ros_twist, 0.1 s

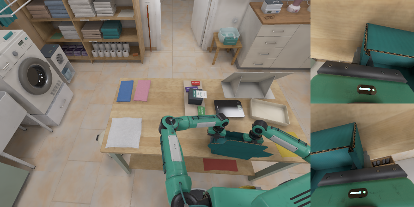R 464 -231 902, -32 5 -95, -16 -99 0, 10. L 503 -3 902, -33 9 -94, -16 -99 -4, 12. Base. Camera 53 326 1988, 58 8 -81, 7 -100 -5

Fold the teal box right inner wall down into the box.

right_twist: {linear: {x: 0.001, y: 0.000, z: -0.004}, angular: {x: 0.00, y: 0.03, z: 0.01}}
right_gripper: {position: 0.007}
left_twist: {linear: {x: -0.003, y: -0.003, z: 0.045}, angular: {x: -0.03, y: -0.04, z: 0.01}}
left_gripper: {position: 0.011}
cmd_vel: {linear: {x: 0.001, y: -0.001}, angular: {z: -0.01}}
